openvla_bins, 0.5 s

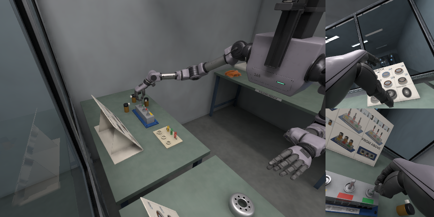R -186 -73 1318, -6 87 49, -96 9 -28, 0, tips 15 38 124, 21 52 125, 5 55 125, -12 43 55, -28 40 51. L 406 215 601, -79 59 14, 41 36 84, 96, tips 15 12 123, 26 -105 124, 5 -106 125, -16 -106 122, -40 -102 103. Base. Camera 786, 0 -84 -54

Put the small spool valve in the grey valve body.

128 137 134 128 128 128 0 128 128 128 128 128 128 128 128 128 128 128 128 128 128 128 128 128 128 128 128 128 255 128 128 128 128 128 128 128 128 128 128 128 128 128 128 128 128 128 128
